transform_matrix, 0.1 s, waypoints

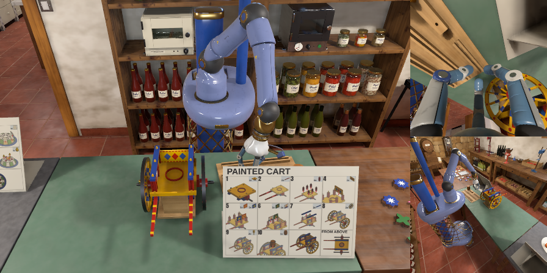R 486 123 120, 6 -20 -98, 52 -83 21, 23, tips 0 -20 147, 17 10 146, -17 10 147. Base. Camera 1361 -47 937, -80 1 -60, 3 100 -2
matrix: 0.851 0.521 0.064 0.486 0.523 -0.828 -0.205 0.123 -0.053 0.208 -0.977 0.120; gripper: 0.023; thumb: 0.000 -0.020 0.147; index: 0.017 0.010 0.146; middle: -0.017 0.010 0.147
base: 0.000 0.000 0.000

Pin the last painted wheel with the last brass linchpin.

matrix: 0.720 0.692 0.052 0.469 0.692 -0.710 -0.125 0.175 -0.050 0.126 -0.991 0.111
base: -0.001 0.000 0.000
